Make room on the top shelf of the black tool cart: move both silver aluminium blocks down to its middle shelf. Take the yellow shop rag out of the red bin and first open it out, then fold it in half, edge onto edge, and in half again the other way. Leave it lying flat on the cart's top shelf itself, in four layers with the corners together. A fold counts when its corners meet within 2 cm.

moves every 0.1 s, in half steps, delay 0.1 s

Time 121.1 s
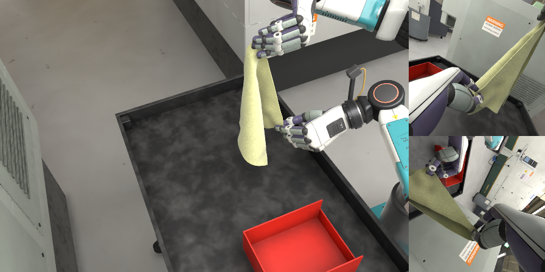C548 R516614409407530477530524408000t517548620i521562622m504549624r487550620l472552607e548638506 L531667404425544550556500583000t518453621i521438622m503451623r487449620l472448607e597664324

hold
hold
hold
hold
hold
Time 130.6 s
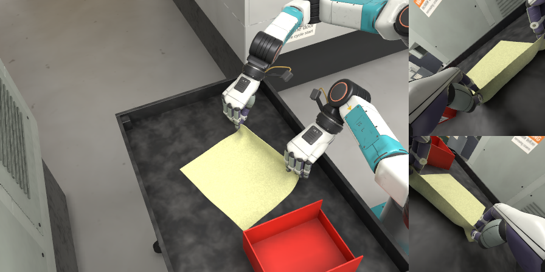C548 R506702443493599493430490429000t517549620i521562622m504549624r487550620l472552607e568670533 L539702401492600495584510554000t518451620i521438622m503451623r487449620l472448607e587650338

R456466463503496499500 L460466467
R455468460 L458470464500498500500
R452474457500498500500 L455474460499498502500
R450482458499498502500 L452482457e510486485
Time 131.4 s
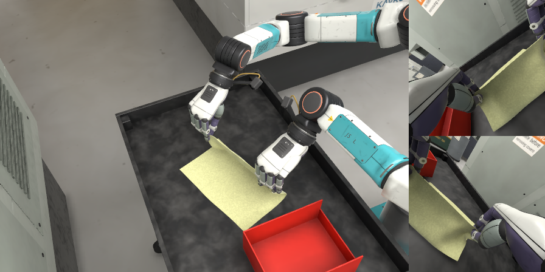C548 R484695425494600493432491427000t517549620i521562622m504549624r487550620l472552607e551673508 L519695384491599495582510556000t518451620i521438622m503452623r487449620l472448607e590646332

R459524466 L460524467
R463530471499500502500 L465530472
R471532477 L473532478
R479532483 L481532484
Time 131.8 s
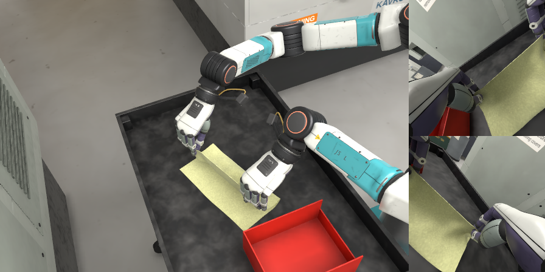C548 R476702418494600493432490427000t517549620i521562622m504549624r487550620l472552607e548676499 L511702377491599495582510556000t518451620i521438622m503452623r487449620l472448607e590651331

R488530488 L489532490
R494528495 L494528495
R497522496 L495520496
R499510497 L499510497
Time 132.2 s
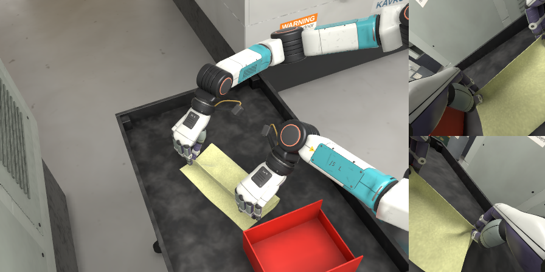C548 R474708417493599492432490427000t517549620i521562622m504549624r487550620l472552607e548678496 L509708376491599495582510556000t518451620i521438622m503452623r487449620l472448607e590654332

R499500497 L501500498
hold
hold
hold
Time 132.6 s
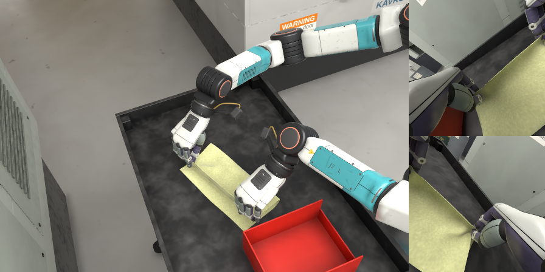C548 R473709416493599492432490427000t517549620i521562622m504549624r487550620l472552607e548678496 L508709376491599495582510556000t518451620i521438622m503452623r487449620l472448607e590655332

R503498504
Rt500514492i500492498m501494496r500501500l500501500 Lt500486492i500509498m501506497r500499500l500499500
Rt499502497i500498499m500507501r500507501l499507501 Lt498499497i500503499m501496499r500493500l499492501
Rt498484501i500506500m500513500r500514501l499517501 Lt497517501i500495500m500483500r500484501l499485502
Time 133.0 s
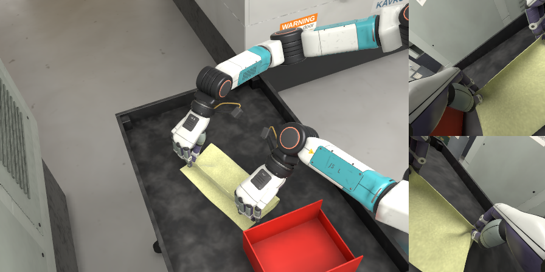C548 R474709416493599492432490427000t518549620i521562622m504550624r487552620l472554607e548678496 L508708376491599495582511556000t519451620i521437623m503451623r487448620l472446607e590655332

Rt497474502i500510500m500520499r500520500l500519501 Lt496526502i500491500m500479501r500482501l500483501
Rt498474503i500510501m500517499r500515499 Lt497526503i500490501m501485500r501489499l500488500
R500498500t499486501m500511499r500509499l501507499 Lt499514501i500494500m501490499r500493499l501492499
Rt500496500i500502500 Lt500504500i500498500r500496499
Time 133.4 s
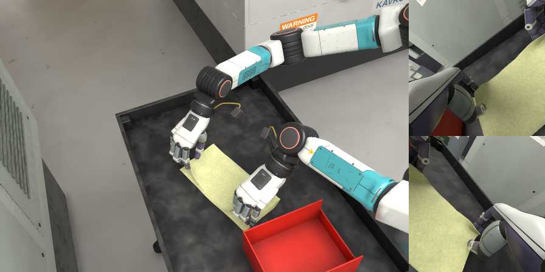C548 R474709416493599492432490427034t515523622i521572623m504571623r487572620l472573608e548678496 L509708376491599495582511556033t515477622i521428623m504431623r488431620l471428608e590655332

Lm500497500
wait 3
L501498498
R499498497 L499498497
R497498496 L497498496
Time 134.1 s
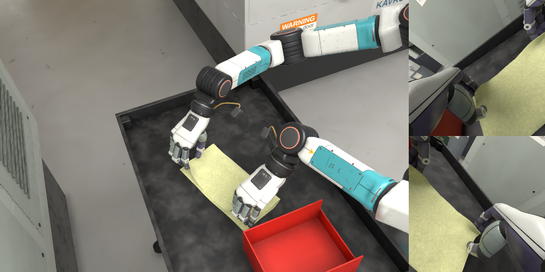C548 R473709416493599492432490427035t515523622i521572623m504572623r487573620l472574608e548678496 L509708376491599495582511556034t515477622i521428623m504428623r487428619l472426608e590655332

R497498496 L496498498
R497498496 L496498498
R497498496 L495496496
R497498496 L495498496
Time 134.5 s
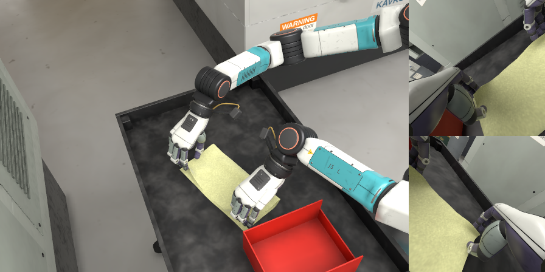C548 R473708415493599492432490427035t515523622i521572623m504572623r487573620l472574608e548678495 L508708375491599495582510556034t515477622i521428623m504428623r487428619l472426608e590654332

R495494497 L498494495
R490486502 L500486491e504486493
R488476503 L501476485
R485470504 L503472484
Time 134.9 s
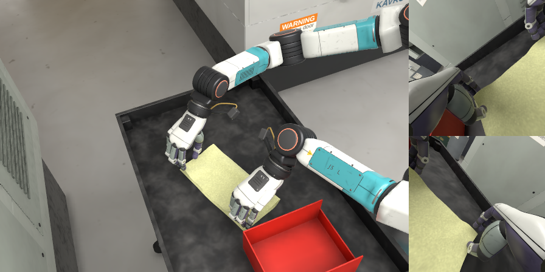C548 R471707415493599492432490427035t515523622i521572623m504572623r487573620l472574608e546677493 L507706373491599495582511556034t515477622i521428623m504428623r487428619l472426608e591652331

R484466506 L503466484
R488464505 L503464486
R488456505 L503456488
R490446506 L505446489
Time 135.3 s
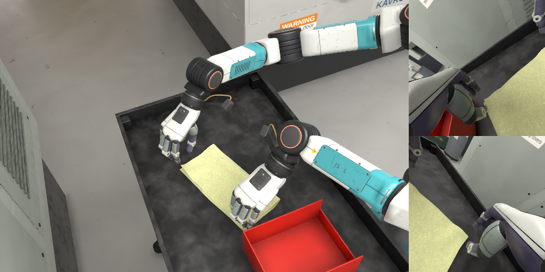C548 R468699416493599492432490427035t515523622i521572623m504572623r487573620l472574608e545673491 L507699370491599495582510556034t515477622i521428623m504428623r487428619l472426608e593649328

R494440508 L507442490e508464493
R496448507 L507448495
R497462505 L505462498
R499480502 L503482499
